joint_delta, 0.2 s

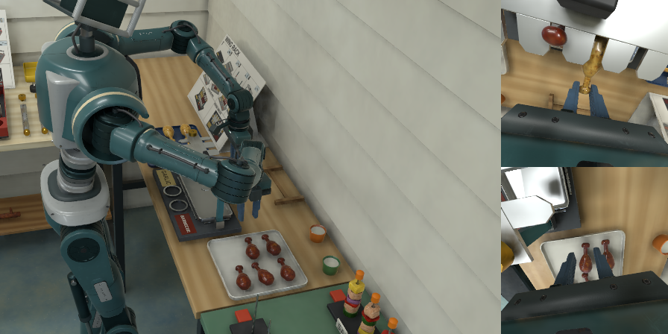R joints 83 47 -106 108 -104 74 -30, 424 -207 96, 2 -5 -100, 100 7 2, 34. L joints 90 15 -109 87 91 -71 72, 462 24 125, 0 0 -100, 0 100 0, 19. Torso joints 499. Base. Camera -150 -1492 1209, 33 76 -56, 93 -34 9

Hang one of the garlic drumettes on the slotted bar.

R467489489449500479583500 L499500501497501498496497 B500500500
